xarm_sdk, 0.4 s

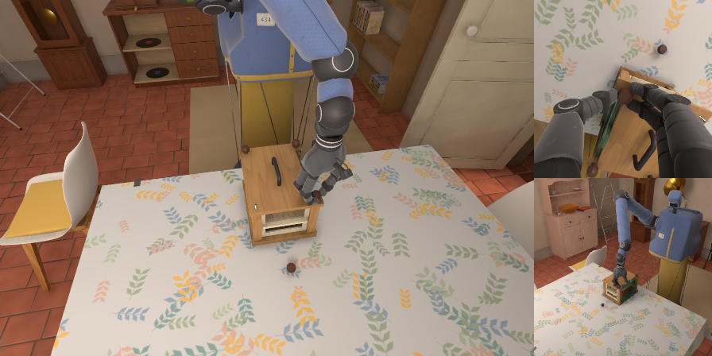R 825 -8 197, 0 -1 -100, 31 -95 1, 13, tips 0 -19 175, 15 18 177, -15 17 176. Base. Camera 1288 -224 785, -67 11 -73, 16 99 0
arm.set_servo_cartesian([824.6, -8.3, 197.5, 179.7, 0.2, 17.9])
arm.set_gripper_position(75)
arm.move_thumb(0.0, -18.6, 174.9)
arm.move_index(15.2, 18.0, 176.7)
arm.move_middle(-15.2, 16.6, 176.0)
base.move(0.0, 0.0, 0.0)

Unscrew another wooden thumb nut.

arm.set_servo_cartesian([823.7, -9.7, 199.5, 179.9, 0.5, 54.8])
arm.set_gripper_position(0)
arm.move_thumb(0.0, -14.7, 173.4)
arm.move_index(15.2, 15.0, 175.7)
arm.move_middle(-15.2, 14.1, 175.5)
base.move(0.0, 0.1, 0.0)
